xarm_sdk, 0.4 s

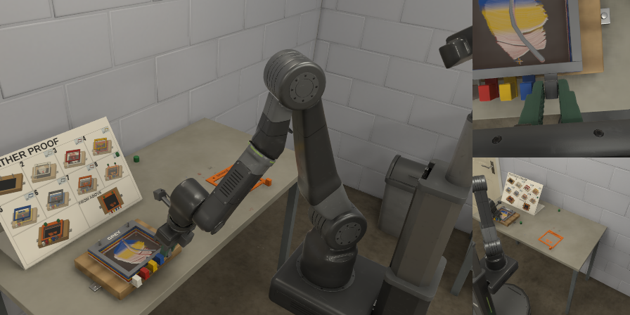R 412 269 72, 36 -1 -93, -1 -100 0, 16. Base. Camera -179 876 863, 47 -72 -51, -82 -57 6
arm.set_servo_cartesian([412.4, 269.1, 72.2, 179.9, -21.1, -0.7])
arm.set_gripper_position(124)
base.move(0.0, 0.0, 0.0)

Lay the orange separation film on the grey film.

arm.set_servo_cartesian([394.1, 256.2, 121.7, 179.9, -21.1, -0.7])
arm.set_gripper_position(309)
base.move(0.0, 0.1, 0.0)
